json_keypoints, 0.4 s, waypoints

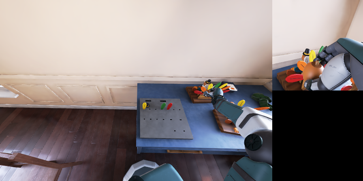R 656 473 290, 22 57 -80, 93 14 35, 42, tips 15 18 124, 21 75 126, 3 74 125. Base. Head 70 50. Camera -33 246 855, 22 60 -77, 94 -34 0
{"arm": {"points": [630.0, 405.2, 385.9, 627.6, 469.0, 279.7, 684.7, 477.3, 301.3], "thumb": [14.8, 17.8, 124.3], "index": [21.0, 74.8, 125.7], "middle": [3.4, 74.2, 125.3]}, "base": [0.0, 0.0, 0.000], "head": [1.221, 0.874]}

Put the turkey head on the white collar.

{"arm": {"points": [720.5, 294.0, 367.9, 736.9, 355.7, 263.6, 780.9, 353.9, 280.0], "thumb": [16.1, 31.4, 122.4], "index": [20.5, 66.2, 124.4], "middle": [4.2, 69.1, 124.5]}}
